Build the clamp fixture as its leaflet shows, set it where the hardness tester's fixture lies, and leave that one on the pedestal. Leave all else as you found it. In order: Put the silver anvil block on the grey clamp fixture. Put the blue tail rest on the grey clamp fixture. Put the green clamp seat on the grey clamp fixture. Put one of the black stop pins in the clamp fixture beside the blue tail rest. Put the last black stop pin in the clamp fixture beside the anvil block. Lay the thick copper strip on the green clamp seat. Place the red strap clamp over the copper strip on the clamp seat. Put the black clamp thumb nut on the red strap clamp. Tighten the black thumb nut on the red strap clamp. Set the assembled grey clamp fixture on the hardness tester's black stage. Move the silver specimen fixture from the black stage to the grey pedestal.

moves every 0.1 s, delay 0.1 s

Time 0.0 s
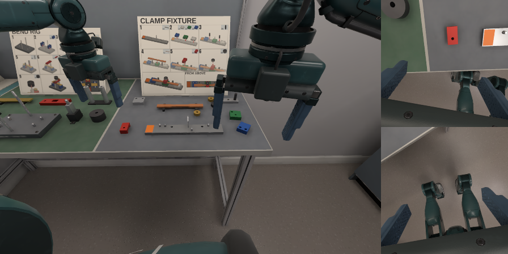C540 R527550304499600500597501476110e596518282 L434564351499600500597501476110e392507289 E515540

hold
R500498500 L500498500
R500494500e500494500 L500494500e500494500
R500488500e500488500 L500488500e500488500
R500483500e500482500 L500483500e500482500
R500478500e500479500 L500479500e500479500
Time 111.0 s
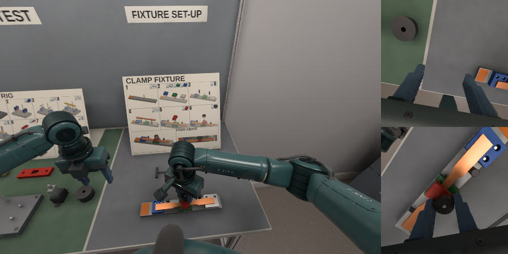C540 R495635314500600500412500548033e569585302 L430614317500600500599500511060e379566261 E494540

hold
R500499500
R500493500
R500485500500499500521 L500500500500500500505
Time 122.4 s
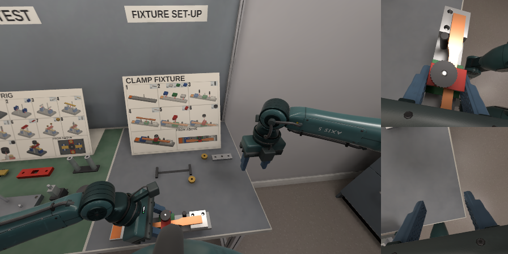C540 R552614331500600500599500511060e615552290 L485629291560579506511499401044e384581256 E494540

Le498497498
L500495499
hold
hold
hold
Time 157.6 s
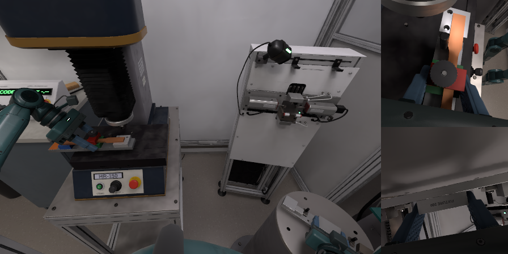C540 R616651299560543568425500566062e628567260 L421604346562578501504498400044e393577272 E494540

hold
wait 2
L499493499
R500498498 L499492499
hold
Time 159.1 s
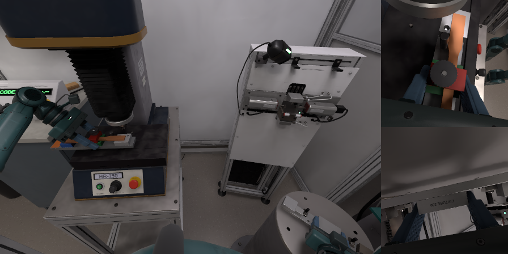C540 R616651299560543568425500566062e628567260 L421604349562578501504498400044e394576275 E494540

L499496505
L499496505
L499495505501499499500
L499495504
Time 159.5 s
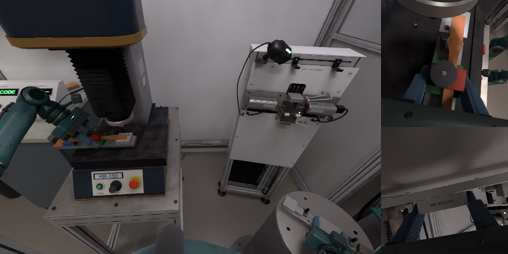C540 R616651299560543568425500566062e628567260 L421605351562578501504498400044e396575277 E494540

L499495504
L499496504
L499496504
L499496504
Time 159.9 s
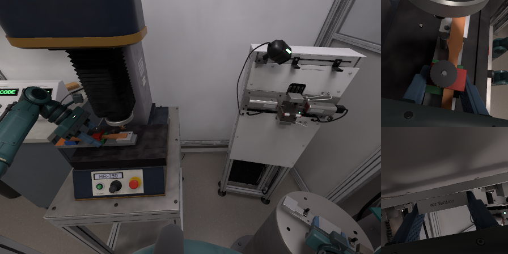C540 R616651299560543568425500566062e628567260 L421606353562578501505498400044e397575278 E494540

L499496504
L499495505
L499495505
L499495504
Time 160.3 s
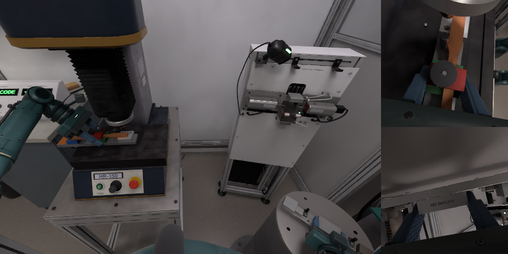C540 R616651299560543568425500566062e628567260 L421607356562578501505498400044e399573281 E494540

L499496504
L499497503
L499498503
L499499502
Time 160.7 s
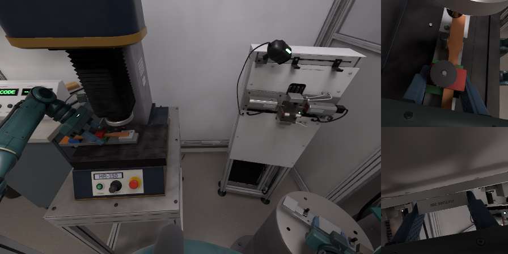C540 R616651299560543568425500566062e628567260 L420609357562578501505498400044e400572283 E494540

L499499501
L500501499
L499503498
L499495499500500499500
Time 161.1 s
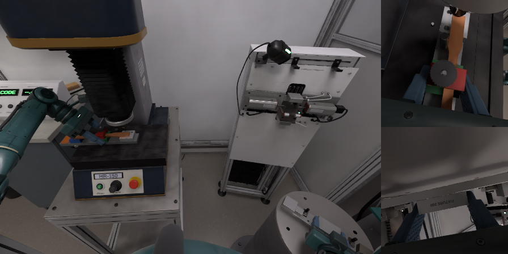C540 R616651299560543568425500566062e628567260 L420609358562578502505499400044e401571284 E494540

hold
hold
hold
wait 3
R500500499
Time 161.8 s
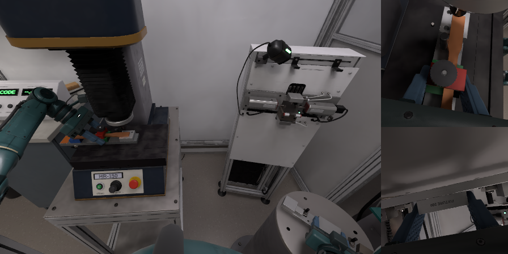C540 R616651299560543568425500566062e628567260 L420609358562578502505499400044e400572283 E494540

R500502499
R500504499
R500504499
R500504499
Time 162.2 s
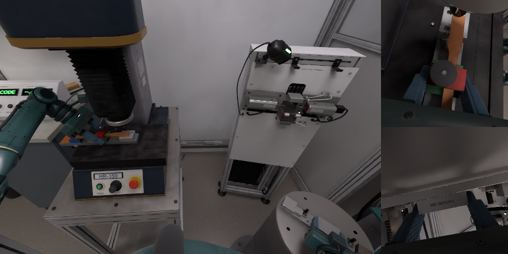C540 R616653299560543568425500566062e627568260 L420609358562578502505499400044e400572283 E494540

R499504499
R500504499
R500505499
R500499499
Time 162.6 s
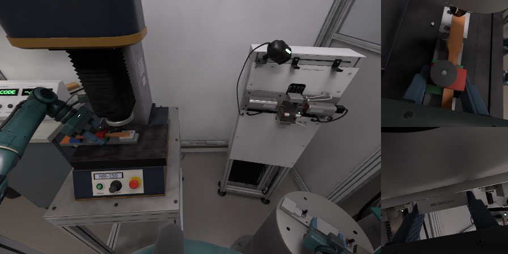C540 R616654299561541568425500566062e627570261 L420609358562578502505499400044e401572283 E494540

hold
hold
hold
hold
hold
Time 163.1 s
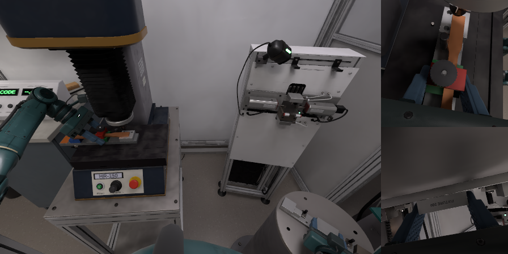C540 R616654299560542568425500566062e627569261 L420609358562578502505499400044e401572283 E494540

L499495499
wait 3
R500500499500500500520 L501499499500500500518
hold
hold
L499503499
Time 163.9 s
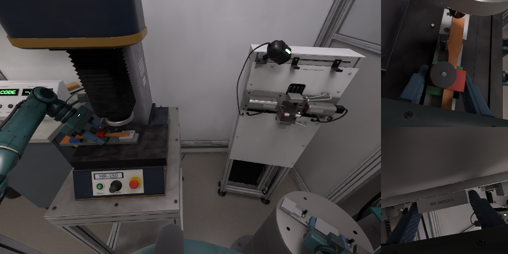C540 R616654299560542568425500566081e627570261 L420608359562578502505500400058e400571284 E494540

hold
R495495495 L496497499
R489488488 L492490499
R483479480 L485481499
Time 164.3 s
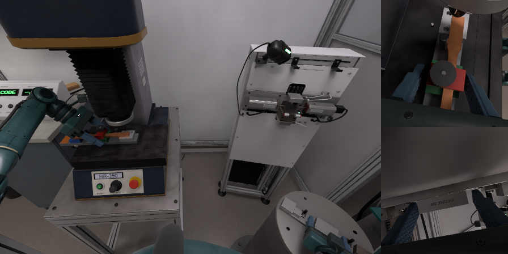C540 R614653297560542568425500566082e627569260 L419607358562578502505499400062e400570284 E494540

R479470476 L479474499
R479462476 L477467499
R482458480 L479465499
R487464486 L486464500
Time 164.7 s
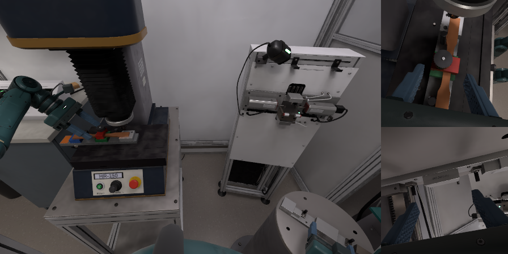C540 R606640288560543567425500567082e629565257 L411596358562578502505499400062e398562286 E494540

R491473490 L492463500
R495485494 L497469500
L499478500
L500489500
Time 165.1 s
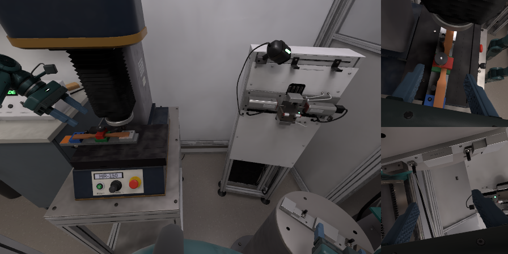C540 R603630284560543567425500567082e630563256 L408582358562578502505499400062e397555288 E494540

hold
hold
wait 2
R500500501
L501501501
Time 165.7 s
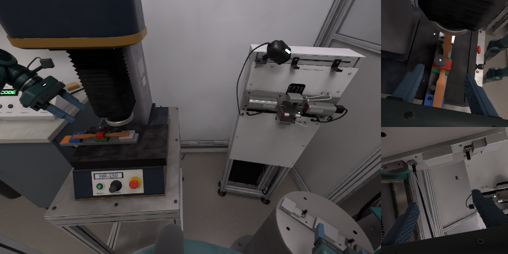C540 R603630284560542567425500567082e630563256 L408580358562578502505499400062e398554288 E494540

hold
L500501501
hold
hold
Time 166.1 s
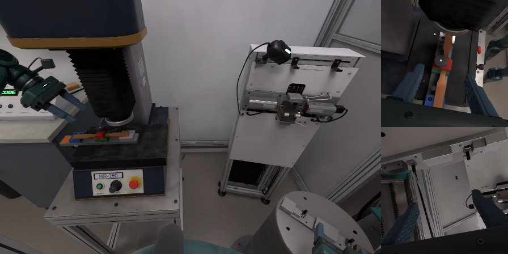C540 R603630285560542568425500567082e630563256 L408581358562578502505499400062e398554288 E494540

hold
hold
hold
hold
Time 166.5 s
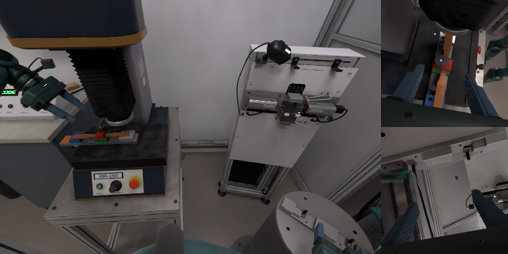C540 R603630285560542568425500567082e630563256 L408581358562578502505499400062e398554288 E494540

hold
hold
hold
hold
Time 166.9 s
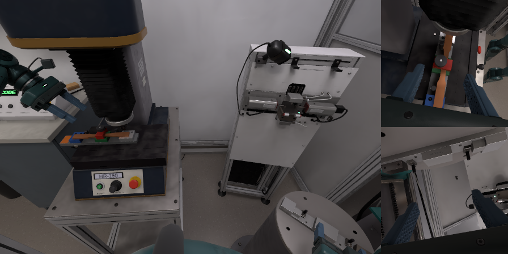C540 R603630285560542568425500567082e630563256 L408581358562578502505499400062e398554288 E494540

done
